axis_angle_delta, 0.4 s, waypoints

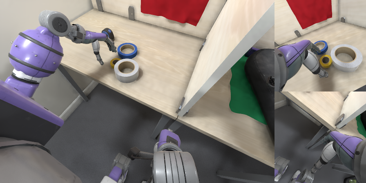R 248 -18 -28, -23 0 -97, 97 0 -23, 96, tips 15 -12 123, 21 106 124, 4 106 125, -13 107 122. L 484 359 70, 3 -29 -96, -100 4 -4, 81, tips 15 1 124, 21 -94 125, 4 -95 125, -12 -96 122. Camera 175 33 435, 46 25 -85, 48 -88 0

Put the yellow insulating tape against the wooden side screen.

right position: 0.0 0.0 0.0; middle: 0.0 0.0 0.0; ring: 0.0 0.0 0.0
left position: 1.8 -2.3 0.3; rotation: -0.14 -0.08 0.99 3.0; gripper: 8.1; thumb: 0.0 0.0 0.0; index: 0.0 0.0 0.1; middle: 0.0 0.1 0.0; ring: 0.0 0.0 0.0
